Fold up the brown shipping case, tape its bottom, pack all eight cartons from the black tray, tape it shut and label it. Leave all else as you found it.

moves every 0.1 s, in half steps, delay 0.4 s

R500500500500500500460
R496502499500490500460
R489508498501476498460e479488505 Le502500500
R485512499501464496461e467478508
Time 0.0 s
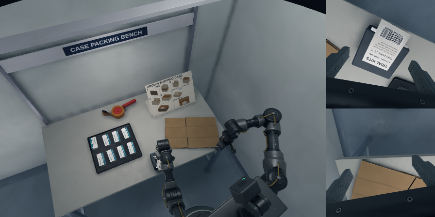C557 R606863403500600500417500445110e663782417 L503879393500600500417500445110e517847320

R485512499501462496500e462474505
R485510498501462496500e462478505
R487510497503462495500e465478507
R485512499501462496500e462478505
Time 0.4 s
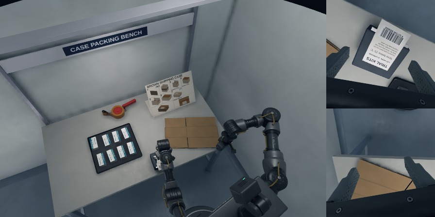C557 R605865403502600501426502433070e659780417 L503879393500600500417500445110e518847320

R483516498501462496500e462482505
R482516500501462496500e460486504
R484516500501462494500
R484514500499462494500
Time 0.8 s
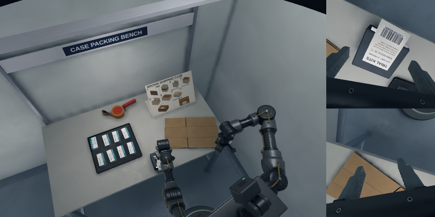C557 R602867403505600502447504415060e651775419 L503879393500600500417500445110e518847320

R485514498499462496500
R487514497499462496500
R485512498499462494500
R483512498499462494500
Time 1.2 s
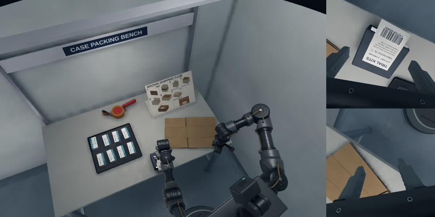C557 R598870403507600504469506405060e645774419 L503879393500600500417500445110e518846320

R481514497499462494500
R483516496499462494500
R485514498499462494500e467504498
R485512499499464494500e468502497
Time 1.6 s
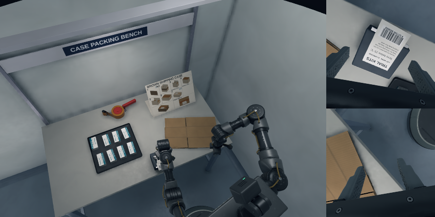C557 R595873403510599505500505400060e637776419 L503879393500600500417500445110e518846320

R486510501499462494500e470500497
R487510499498462492500
R487512499498462492500
R489510498497472497500
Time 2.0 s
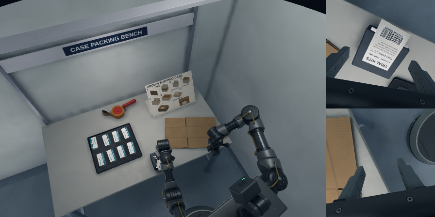C557 R592876402512599507524504403060e631777419 L503879393500600500417500445110e518847320

hold
R500500500500498500500
hold
hold
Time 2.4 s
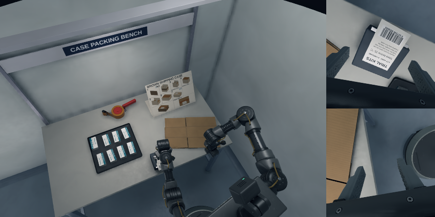C557 R589879402515598509551500414060e624778418 L503879393500600500417500445110e518847321

B501500499
B507500493
B517500483
B529499472
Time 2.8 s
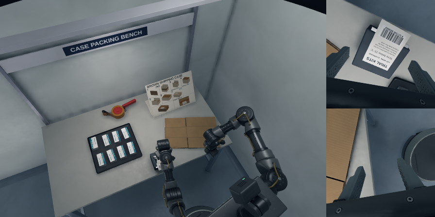C557 R589879402515599509552500414060e624778418 L503879393500600500417500445110e518847321

L500504508 B539499461
R499504506 B549498453
R501502504 B556497446
R502500501 B560497441
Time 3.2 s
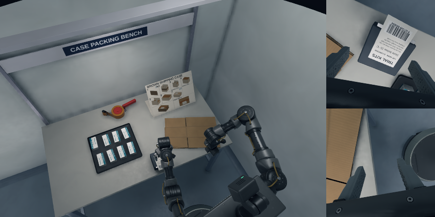C557 R591878406515598509549500413060e626778420 L505878400500600501415500448110e517847325

B563497439
L502500500 B566496437
B565496437
B562496441
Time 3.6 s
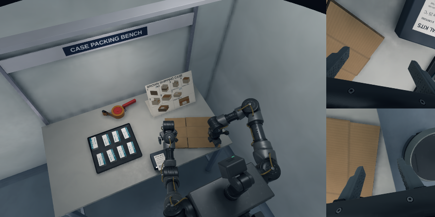C557 R600879425516598506535500406060e636778432 L514879432500600500408500461110e515847354

B556497447
B548498454
B540498462
B529499471
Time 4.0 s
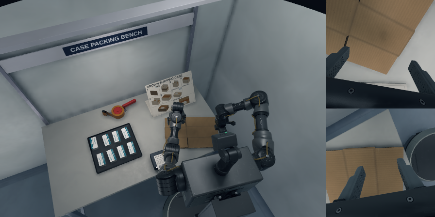C557 R617879449517598502514500401060e656778449 L535879474500600500402500482110e520847401

B518499484
R497498497 L495496495
hold
hold
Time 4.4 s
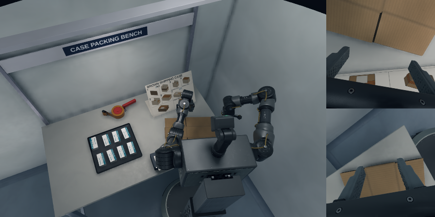C557 R629879459517599500503500400060e666778455 L550879494500600500400500493110e526847421

hold
hold
hold
hold
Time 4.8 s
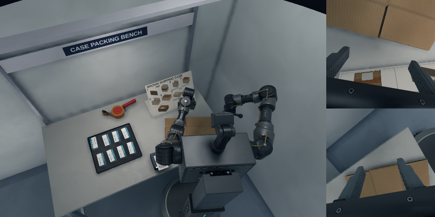C557 R630879461517598500501500400060e669778457 L551879497500600500400500494110e527847427

hold
hold
L500498502500500502500
L499496506503500503500
